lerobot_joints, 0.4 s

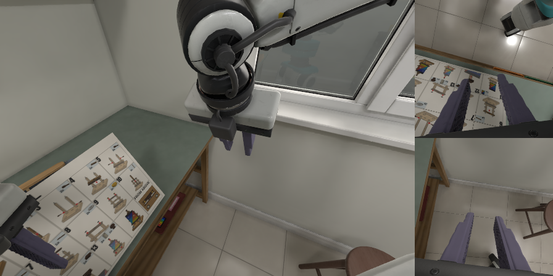R joints 144 27 -120 122 -68 86 123, 385 -188 1123, 27 -36 -89, -71 -70 7, 34. L joints 115 53 -95 138 -68 89 -25, 280 181 1050, 0 0 -100, -94 34 0, 46. Torso joints 398. Base. Head -20 40. Camera 150 -28 1377, 72 -26 -64, -34 -94 0
{"right_j1.pos": 144.4, "right_j2.pos": 27.0, "right_j3.pos": -119.5, "right_j4.pos": 122.1, "right_j5.pos": -68.3, "right_j6.pos": 86.2, "right_j7.pos": 123.2, "right_grip.pos": 26, "left_j1.pos": 115.2, "left_j2.pos": 53.1, "left_j3.pos": -95.0, "left_j4.pos": 138.4, "left_j5.pos": -68.4, "left_j6.pos": 88.9, "left_j7.pos": -25.4, "left_grip.pos": 36, "t1.pos": 398.2, "forward.pos": 0.0, "left.pos": 0.0, "turn_left.pos": 0.0, "pan.pos": -20.0, "tilt.pos": 39.9}

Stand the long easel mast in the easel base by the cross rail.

{"right_j1.pos": 144.4, "right_j2.pos": 26.9, "right_j3.pos": -119.5, "right_j4.pos": 122.1, "right_j5.pos": -68.3, "right_j6.pos": 86.2, "right_j7.pos": 123.2, "right_grip.pos": 26, "left_j1.pos": 115.2, "left_j2.pos": 53.0, "left_j3.pos": -95.0, "left_j4.pos": 138.4, "left_j5.pos": -68.5, "left_j6.pos": 88.9, "left_j7.pos": -25.3, "left_grip.pos": 36, "t1.pos": 398.2, "forward.pos": 118.1, "left.pos": -7.2, "turn_left.pos": -7.2, "pan.pos": -19.9, "tilt.pos": 40.0}
